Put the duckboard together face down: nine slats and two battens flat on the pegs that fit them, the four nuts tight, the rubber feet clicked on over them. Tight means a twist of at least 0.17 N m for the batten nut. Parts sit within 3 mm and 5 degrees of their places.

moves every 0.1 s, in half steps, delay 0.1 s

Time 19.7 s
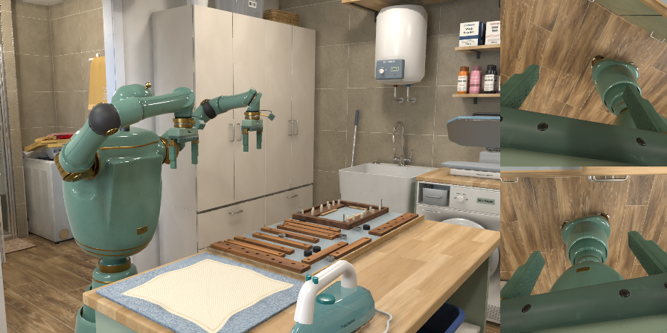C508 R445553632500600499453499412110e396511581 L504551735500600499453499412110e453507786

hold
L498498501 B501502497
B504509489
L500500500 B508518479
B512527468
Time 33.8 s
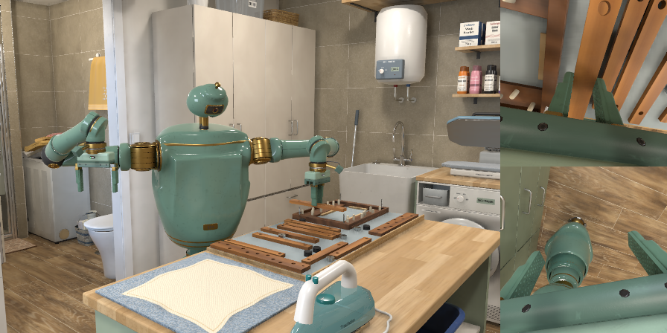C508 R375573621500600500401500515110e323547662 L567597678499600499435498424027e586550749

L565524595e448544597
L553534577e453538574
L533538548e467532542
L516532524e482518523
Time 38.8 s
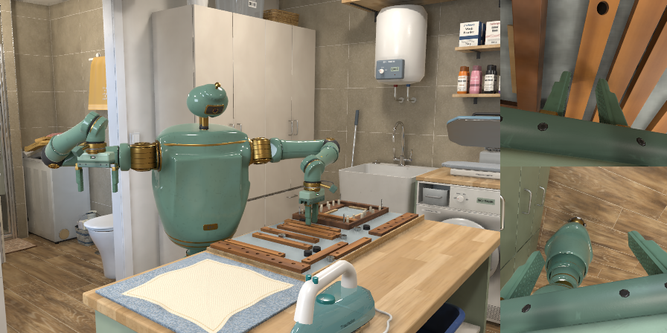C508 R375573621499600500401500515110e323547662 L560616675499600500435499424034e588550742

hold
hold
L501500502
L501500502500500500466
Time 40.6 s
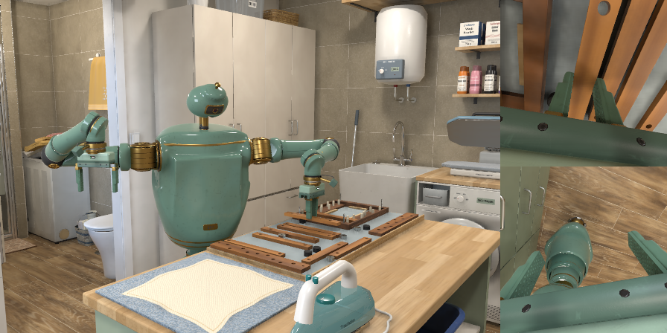C508 R375573621499600500401500515110e323547662 L560610675500600500435499424027e588549742

L524436530500550500500
L539436548502580499500
L548452558502598499500
L553470560502604499500e474536561
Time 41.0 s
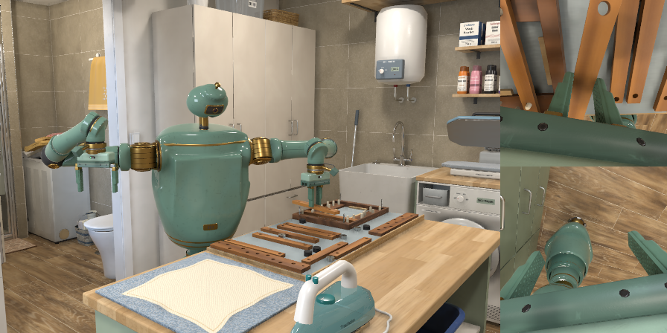C508 R375573621500600500401500515110e323547662 L563600679500600499418499443027e585551751

L553484560502606499500e472544555
L553494558501606497500e471544552
L551500559501606497500e469528552
L552506563502606499500e466514551
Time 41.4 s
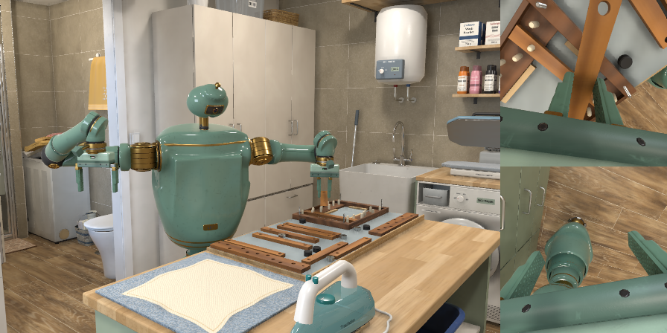C508 R375573621500600500401500515110e323547662 L576593693500600499403500524027e579559763

L554508562502606499500e465500554
L554512562501606497500e464500550
L552516561501606497500e464508545
L552518561501606497500e466516536
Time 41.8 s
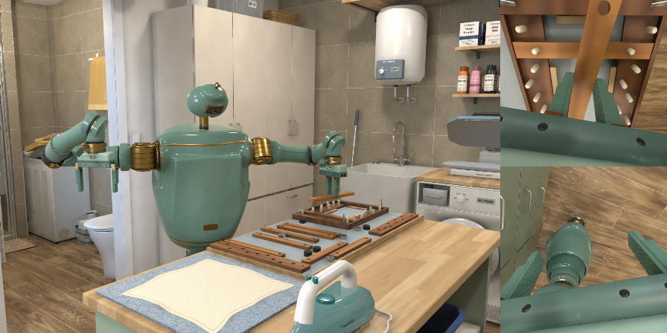C508 R375573621500600500401500515110e323547662 L587595706500600500448500585027e572561774

L553522560502606499500e468520531
L552526561502602499500e472520524
L548530556500594500500e473532519
L540530546499582498500e477528514
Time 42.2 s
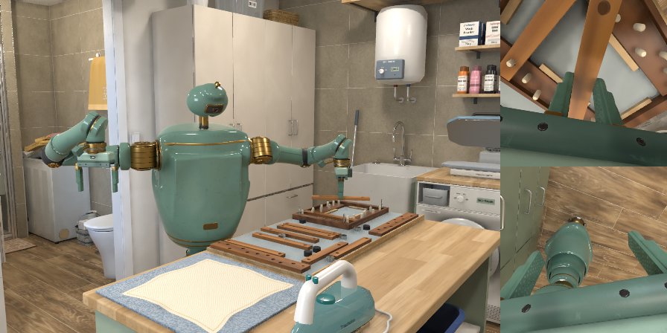C508 R375573621500600500401500515110e323546662 L597600719500600500522500598027e565565781

L528528533501560497500
L518524522502536499500
L508514510500516500500
hold
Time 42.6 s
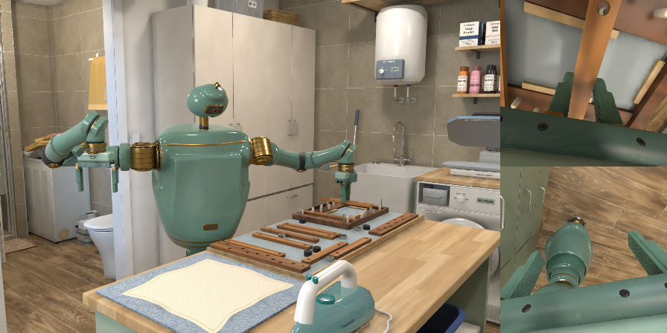C508 R375573621500600500401500515110e323547662 L604606727501600500563499578027e561571782

hold
hold
L500510500500502500500
L499520498
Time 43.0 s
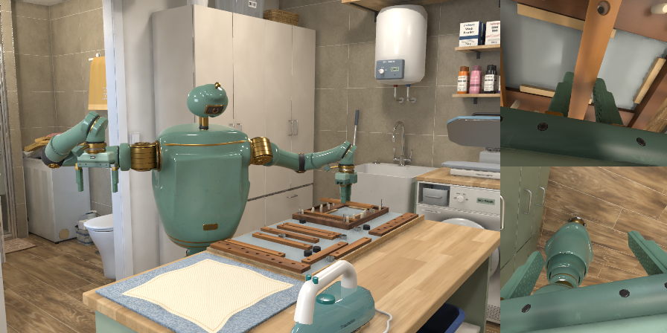C508 R375573621500600500401500515110e323547662 L604606727501600500564499577027e561571782

L499526498
L500526500
L500526500
L500522500e494520496
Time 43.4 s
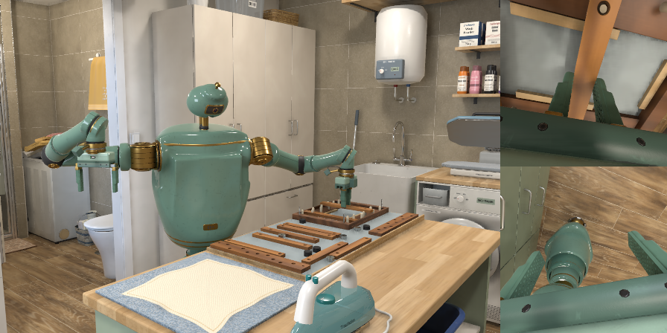C508 R375573621499600500401500515110e323547662 L604611727501600500565499576027e560574782

L500514500e496516495
L501506502
hold
hold
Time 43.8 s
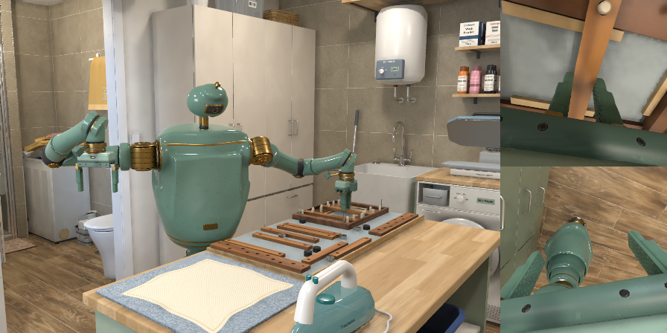C508 R375573621500600500401500515110e323546662 L604615727501600500565499576027e559577781

L500500500500500500515
L500500500500500500507
hold
hold
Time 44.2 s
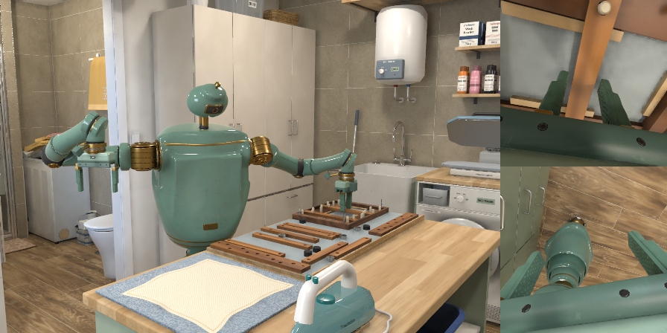C508 R375573621499600500401500515110e323546662 L604615727501600500565499576040e559577781

L498490494500498500500
L497472484500492500500
L494462456500480500500
L489466415500466500500e557448462
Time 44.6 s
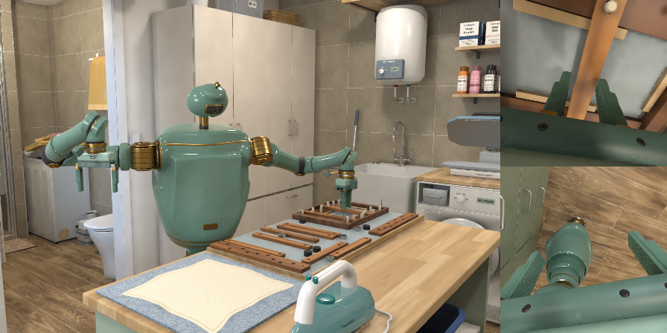C508 R375573621499600500401500515110e323546662 L604611724501600500562499579034e561575781

L484476385500454500500e571446439
L482484373500450500500e572446424
L482490373498448501500e567442415
L482492373498448501500e559442405
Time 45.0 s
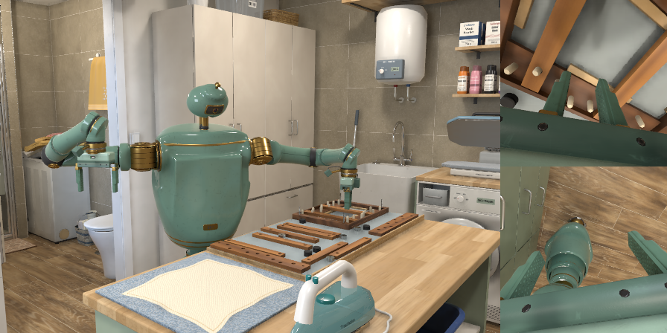C508 R375573621499600500401499515110e323547662 L601607700501600501533499594034e574563770

L481496371498446501500e552444395
L483498371497446499500
L484500373497448499500
L484502373498448501500
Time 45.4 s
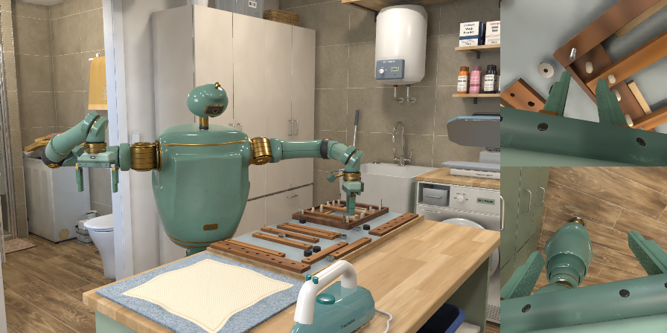C508 R375573621499600500401499515110e323547662 L597606676500600501499499600034e586551748

L484504373498448501500
L484506373497448499500
L483508371497448499500e484470368
L484510373497448499500
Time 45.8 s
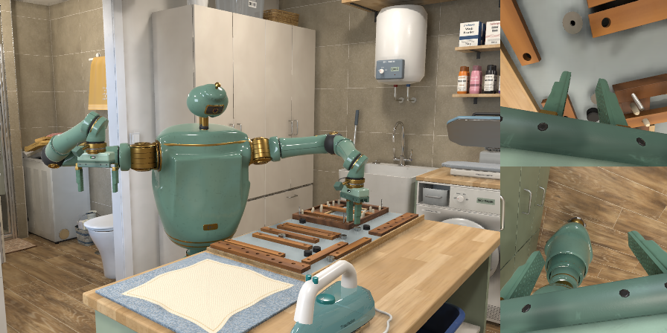C508 R375573621499600500401499515110e323547662 L593608646499600501457499591034e589542721

L486512380497450499500
L487514395497456499500
L490516419497466499500
L495518447497478499500
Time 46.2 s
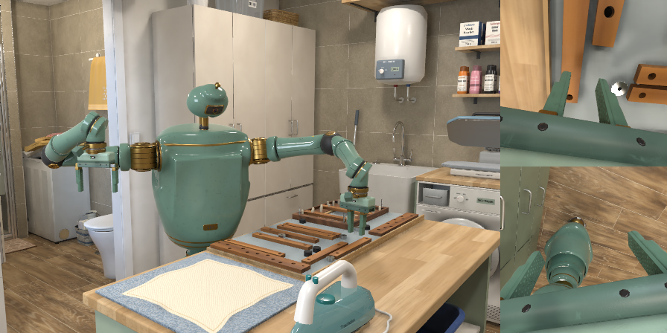C508 R375573621499600500401499515110e323547662 L590611622499600501430499571034e582540694

L500514473497488499500
L501506491
hold
hold
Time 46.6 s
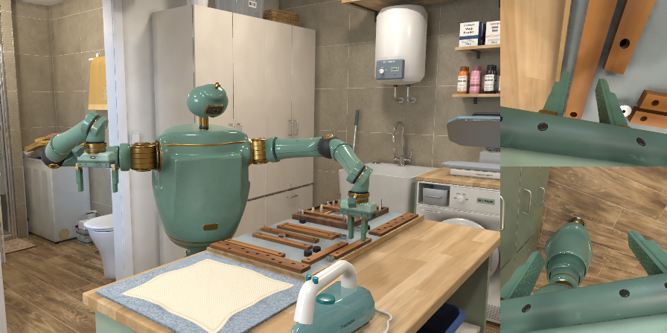C508 R375573621499600500401500515110e323547662 L589614617499600500424499565034e578542687

L502506499
L502514499
L501516502
L501514502
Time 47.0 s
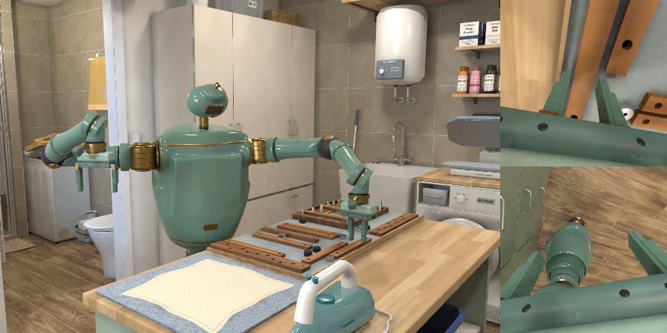C508 R375573621499600500401500515110e323547662 L590616617499600500424499565034e578543686

L500510500
hold
hold
L501500502499500498466
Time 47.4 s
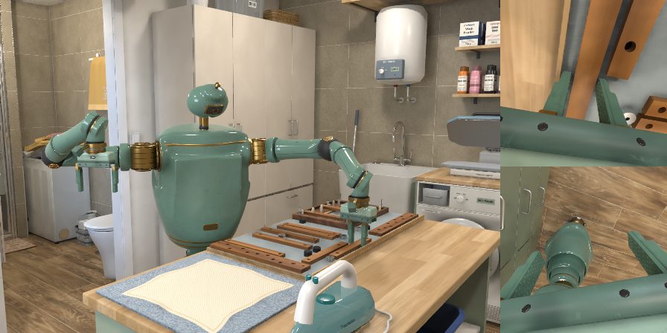C508 R375573621499600500401500515110e323547662 L590618617499600500424500565034e578544686

hold
hold
hold
L500496500
L500486500
